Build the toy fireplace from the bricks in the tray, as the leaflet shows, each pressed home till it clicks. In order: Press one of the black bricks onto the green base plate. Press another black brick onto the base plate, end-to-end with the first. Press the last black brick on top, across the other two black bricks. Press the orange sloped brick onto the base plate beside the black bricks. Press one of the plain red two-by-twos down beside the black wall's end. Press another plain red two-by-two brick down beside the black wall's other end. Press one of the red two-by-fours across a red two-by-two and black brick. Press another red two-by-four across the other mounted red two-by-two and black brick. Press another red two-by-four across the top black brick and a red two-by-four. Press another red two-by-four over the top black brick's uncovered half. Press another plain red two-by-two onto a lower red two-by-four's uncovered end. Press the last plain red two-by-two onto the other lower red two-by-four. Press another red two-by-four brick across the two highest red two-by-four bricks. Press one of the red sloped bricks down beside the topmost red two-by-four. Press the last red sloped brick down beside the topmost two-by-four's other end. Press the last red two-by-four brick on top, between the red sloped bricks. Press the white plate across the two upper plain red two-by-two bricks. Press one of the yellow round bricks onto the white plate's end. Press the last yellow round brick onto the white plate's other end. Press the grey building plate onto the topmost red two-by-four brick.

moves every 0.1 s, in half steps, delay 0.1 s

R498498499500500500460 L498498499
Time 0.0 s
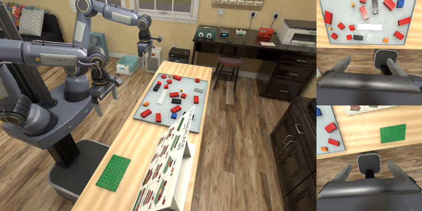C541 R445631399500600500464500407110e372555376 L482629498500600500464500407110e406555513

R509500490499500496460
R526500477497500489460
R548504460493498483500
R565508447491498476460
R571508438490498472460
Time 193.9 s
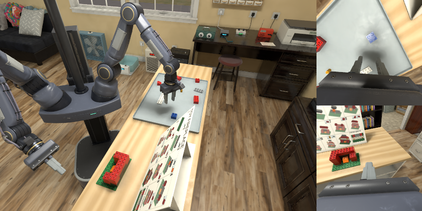C541 R410661336574553459452500413000e344565398 L519669456500600499415500448040e469556483

L553500581500520500500
L555498580501518498500
L556498582501518498500e528520519
L554500582502518501500
L554502584500518500500
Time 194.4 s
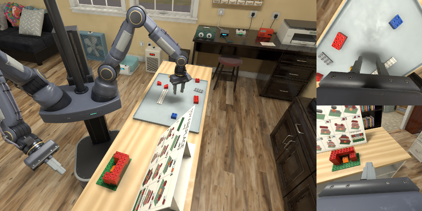C541 R410661336574553459452500413000e344565398 L534670478500600499407500464040e475560487

L556504584501518498500
L556504584501518498500
L558500585501518498500
L556498578501518498500
L556500578501518498500
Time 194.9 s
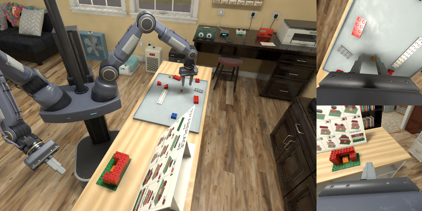C541 R410661336574553459452500413000e344565398 L550671501500600500402500480040e485569493

L555500580500518500500
L556500584500518500500
L555500586501518498500
L555500586501518498500
L553502579501516498500
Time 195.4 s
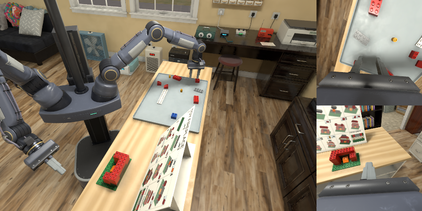C541 R410661336574553459452500413000e344565398 L566671523499600500400499498040e496585503

L541516559501512498500
L528530540501510498500
L513532519
L502528507
L498516501
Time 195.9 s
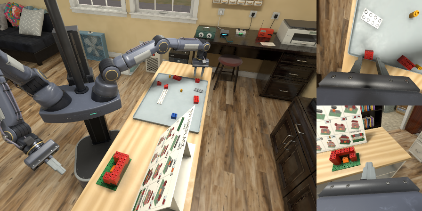C541 R410661336574553459451500413000e344565398 L576677537500600500400500509040e504605510

hold
hold
hold
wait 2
L496498499
hold
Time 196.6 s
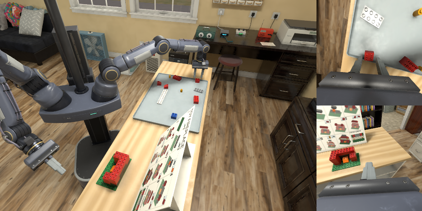C541 R410661336574553459451500413000e344565398 L576679537500600500400500509040e504606510

hold
hold
L499504502500502500500
L499512502500504500500
L498520499500504500500
L496522499
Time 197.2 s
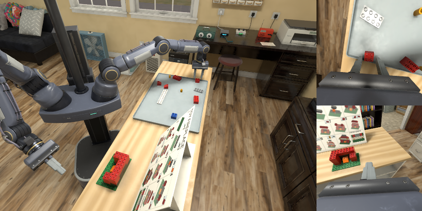C541 R410661336574553459451500413000e344565398 L576681537500600500401500510040e504606510

L498520501500502500500
L498518501
L498516499
L498510499
L498504501
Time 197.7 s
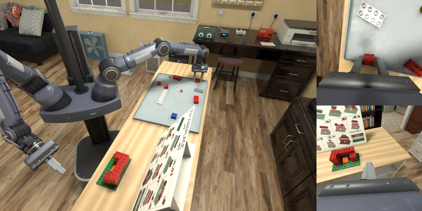C541 R410661336574553459451500413000e344565398 L576686537500600500401500512040e505609510

hold
hold
L498498501500500500460
hold
hold
hold
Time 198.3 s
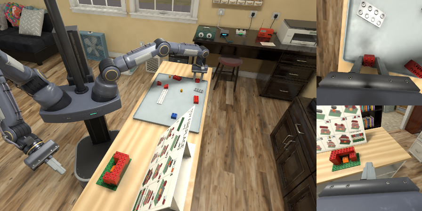C541 R410661336574553459451500413000e344565398 L576687537499600500401499512037e505609510

hold
hold
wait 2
L498474501
L496448501
L488426490501498498500
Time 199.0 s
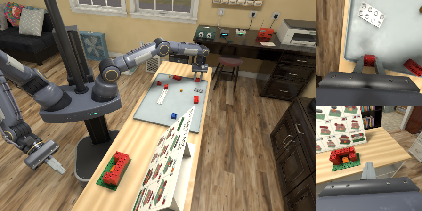C541 R410661336574553459451500413000e344565398 L576684537500600500401500512030e505609510

L480422475500494500500
L465444451500490500500
L448478432498486501500
L441494421500484500500
L440494417500484500500
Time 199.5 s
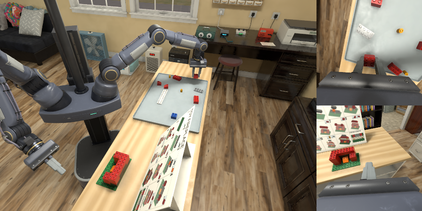C541 R410661336574553459451500413000e344565398 L567671525500600500400500503030e498588504

L439494420499484502500
L439498420499482502500
L439498420500482500500
L438496422498484499500
L437494420498484501500
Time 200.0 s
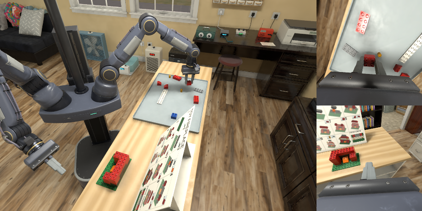C541 R410661336574553459451500413000e344565398 L551671502501600500401501487030e487571494

L440494423499484502500
L442496422500484500500
L444496418500484500500
L443494420499484502500
L442496424499484502500
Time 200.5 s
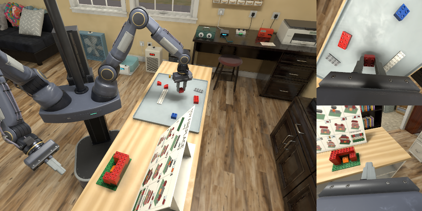C541 R410661336574553459451500413000e344565398 L536670480500600500404500472030e477561487

L442496424498484499500
L443494420498484499500
L443492420500484500500
L441494421499482502500
L441496421499482502500
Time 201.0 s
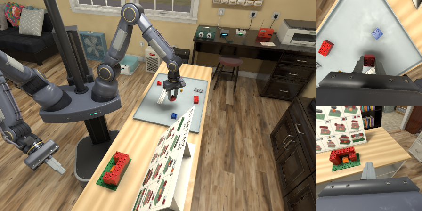C541 R410661336574553459451500413000e344565398 L521669458500600500410500457030e470557484

L442496424500484500500
L442496424500484500500
L441496421498484499500
L441496421498484499500
L442496422500482500500e514508481
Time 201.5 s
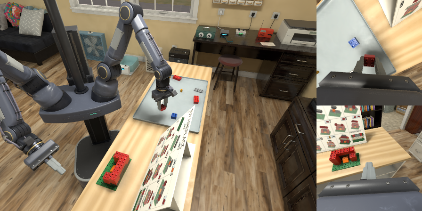C541 R410661336574553459451500413000e344565398 L505668436501600500417501444030e468556481

L442496424499482502500
L443496420499482502500
L444496418500484500500
L446494418498484499500
L447494421498484499500
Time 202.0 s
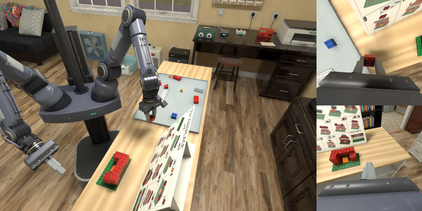C541 R410661336574553459451500413000e344565398 L490667414500600501427501431030e472558472

L449494421500484500500
L447496419500484500500
L447496419498484501500
L446498418498482501500
L446498416500482500500
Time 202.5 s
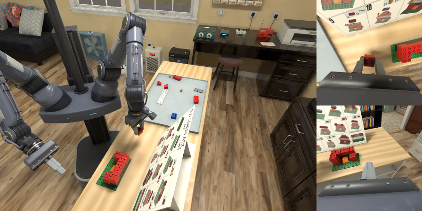C541 R410661336574553459451500413000e344565398 L476666391500600500439500421030e473562457

L444496416500484500500
L446496416498484499500
L446496416498484499500
L448494417498484499500
L448494417498484499500
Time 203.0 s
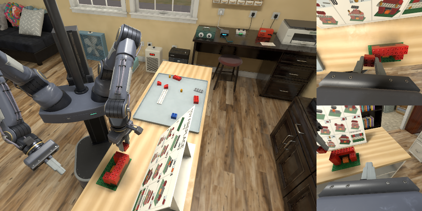C541 R410661336574553459451500413000e344565398 L461666368500600500453500412030e469569438

L449494421500484500500e472536435
L447494419500484500500e468542434
L450500424498484499500
L463522445498488499500
L478540468
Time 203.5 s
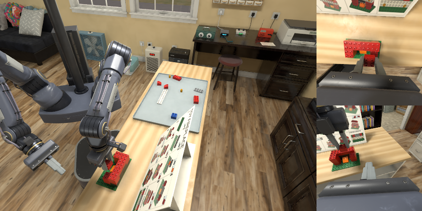C541 R410661336574553459451500413000e344564398 L448666346500600500466501406030e460579420

L491532487498498501500
hold
hold
hold
hold
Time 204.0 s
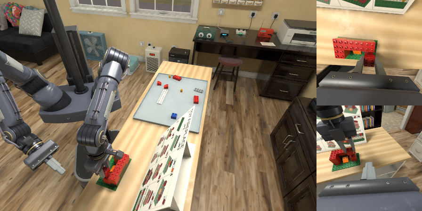C541 R410661336574553459451500413000e344564398 L446671343500600500468500405030e458583415

hold
L501500502
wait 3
L499510504
L501522504
L501518502
hold
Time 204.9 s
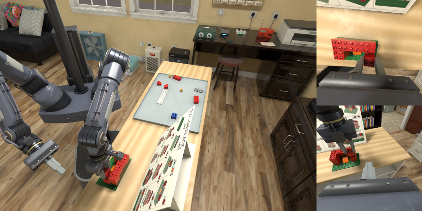C541 R410661336574553459451500413000e344564398 L446674343500600500468500405030e458584415

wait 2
L502500501
L504502499
L504504501
L503504503
L501502502
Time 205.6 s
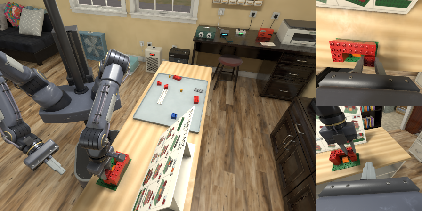C541 R410661336574553459451500413000e344564398 L447675343500600500468500405030e458585414

hold
hold
L500500500
L502500501
L502500501
hold
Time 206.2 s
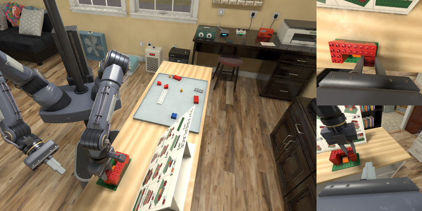C541 R410661336574553459451500413000e344564398 L448676343500600500468500405030e458585414

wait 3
L499500502
hold
L499504502
L499504502
L499502502
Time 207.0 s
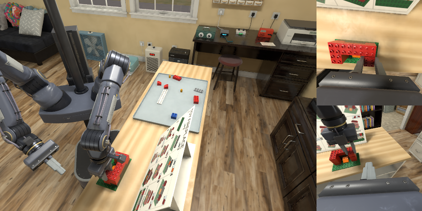C541 R410661336574553459451500413000e344564398 L448677343500600500468500405030e458586414

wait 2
L499504502
L499508502
L501510502
L501512502
L501514502
L501512502
L501516502
L501518502
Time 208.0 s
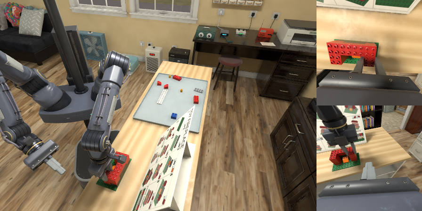C541 R410661336574553459451500413000e344564398 L448678343500600499468499405030e459586414

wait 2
L501514504
L501508504
L501504504
L501502504
L501498504
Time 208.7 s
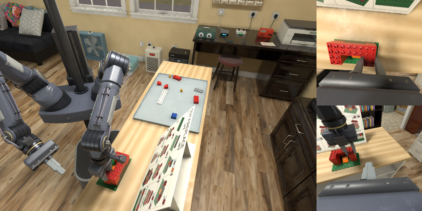C541 R410661336574553459451500413000e344565398 L448678343500600499468499405030e459586414

L499496502
L499494502
hold
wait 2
L499502502
L499504502
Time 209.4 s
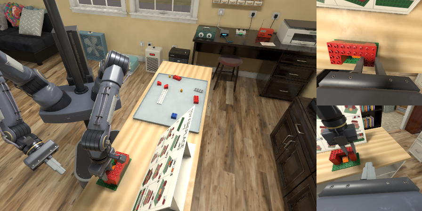C541 R410661336574553459451500413000e344564398 L448677343500600499468499405030e458586414

hold
hold
L499500502500500500515
L499500502500500500510
hold
L499500502
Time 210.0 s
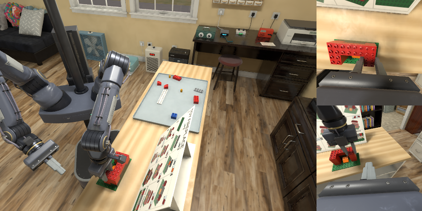C541 R410661336574553459451500413000e344564398 L448678343500600500468500405040e458586414

hold
hold
hold
hold
L499476502
L502454507500502500500
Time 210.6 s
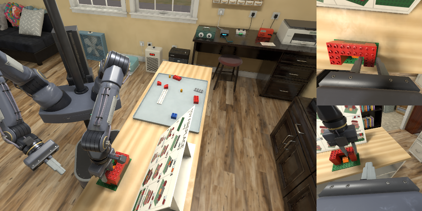C541 R410661336574553459451500413000e344564398 L448678343500600500468500405040e458586414

L519452535500508500500
L536468566500516500500
L550482582500520500500e546460562
L552494589500522500500e546466567
L551498591501522498500e540468567
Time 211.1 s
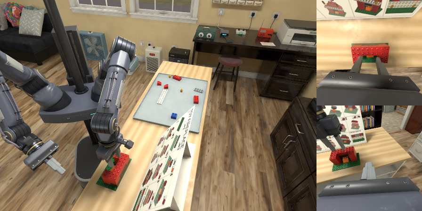C541 R410661336574553459452500413000e344564398 L456669357500600500457500410040e464576425

L550496591502522501500e534468567
L550498589502524501500e529472568
L552502589500524500500
L552502589500522500500
L552500589502522501500
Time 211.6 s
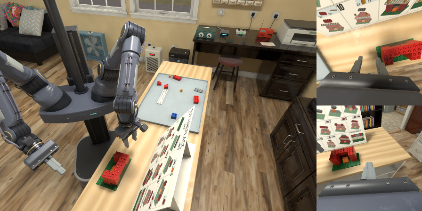C541 R410661336574553459452500413000e344565398 L470669381500600499438499422040e473568444

L550498589502522499500
L550498589501522498500
L551498591500522500500
L555496588500522500500
L556496589500522500500
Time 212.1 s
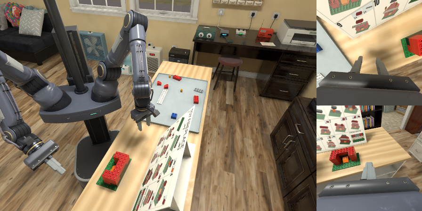C541 R410661336574553459452500413000e344565398 L485669405500600499423500436040e475561464

L555496586502522501500
L563498582502522499500
L567500575501522498500
L571502568500524500500
L572502564500524500500
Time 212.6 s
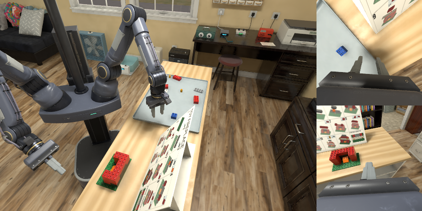C541 R410661336574553459452500413000e344565398 L502669427500600500411500454040e472558477

L576502567500522500500
L575502569501522498500
L573504569501524498500
L572504566500522500500
L576504567500522500500e530520518
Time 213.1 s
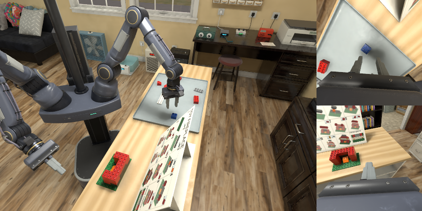C541 R410661336574553459452500413000e344565398 L523670445500600500403500474040e475560481

L574502565501524498500
L576502567501524498500
L578502566501522498500
L578502566501522498500
L574504565500522500500
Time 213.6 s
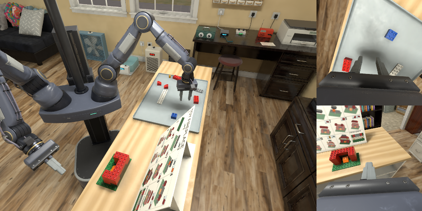C541 R410661336574553459451500413000e344565398 L544671462500600500400500495040e483566485

L574504567500522500500
L572506566501522498500
L558516556501518498500
L539530537501512498500
L518534516
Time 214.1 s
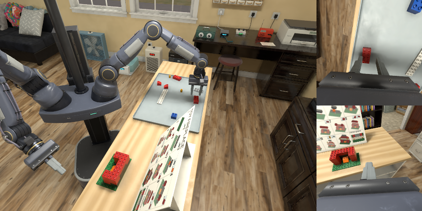C541 R410661336574553459452500413000e344565398 L562675478499600500401499514040e494577490

L505526504
L498512499
L498502501
hold
hold
hold
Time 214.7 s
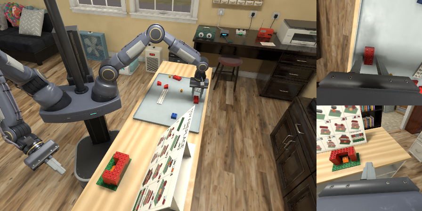C541 R410661336574553459451500413000e344565398 L564680480500600500401500515040e497581491

hold
hold
L496498499
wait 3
L498506501500502500500
L499514502500504500500
L499522502
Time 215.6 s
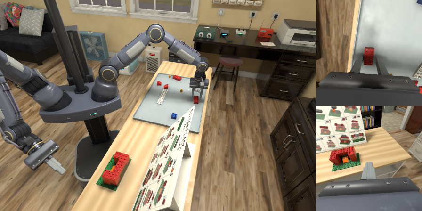C541 R410661336574553459451500413000e344565398 L564681479500600500401500515040e497582491

L499526502
L499520502
L498512501
L498506499
hold
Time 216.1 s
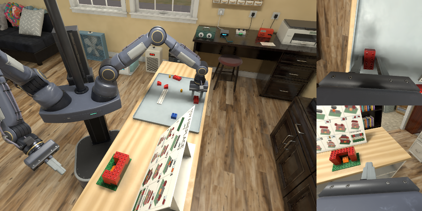C541 R410661336574553459451500413000e344565398 L564686479500600500401500516040e499585491

L498498501
hold
L498496501500500500460
hold
hold
hold
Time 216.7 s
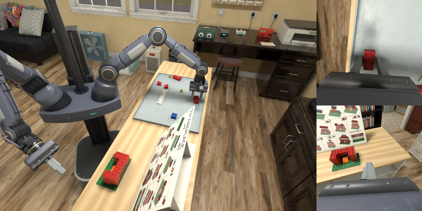C541 R410661336574553459451500413000e344565398 L564687479500600500401500516040e499585490

hold
hold
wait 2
L499476502
L498452499
L486430490
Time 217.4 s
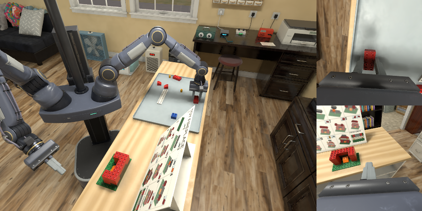C541 R410661336574553459451500413000e344565398 L564685479500600500401500517030e499584490

L469424478500502500500
L447444461
L429472447500502500500
L421486438500502500500
L423488439499504502500
